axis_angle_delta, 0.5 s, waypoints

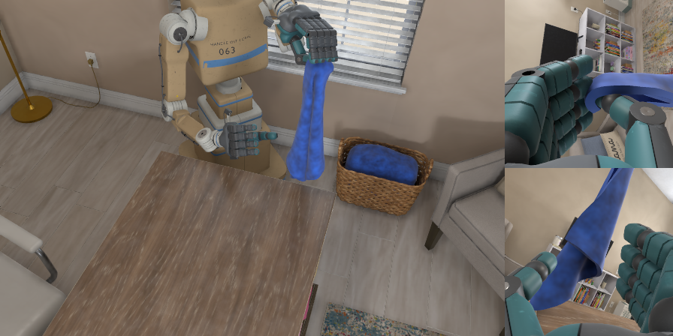R 631 -154 957, 74 50 45, 30 -84 45, 87, tips 0 -58 180, 43 54 183, 14 54 183, -14 54 183, -43 54 183. L 772 -45 1349, 95 7 -30, -26 -36 -90, 0, tips 0 16 180, 43 -5 183, 14 -5 183, -14 -5 183, -43 -5 183. Camera 1728 -751 2145, -61 31 -73, 45 89 0

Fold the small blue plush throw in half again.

right position: 1.5 2.7 -0.8; rotation: -0.32 -0.69 -0.65 14.7; gripper: 8.7; thumb: 0.0 0.0 0.0; index: 0.0 -0.1 0.0; middle: 0.0 0.1 0.0; ring: 0.0 0.0 0.0; little: 0.0 -0.1 0.0
left position: 0.0 0.0 0.0; rotation: -0.73 -0.64 -0.24 0.2; gripper: 0.1; thumb: 0.0 -2.6 -1.3; index: 0.0 1.0 -0.5; middle: 0.0 1.0 -0.5; ring: 0.0 1.0 -0.5; little: 0.0 1.0 -0.5
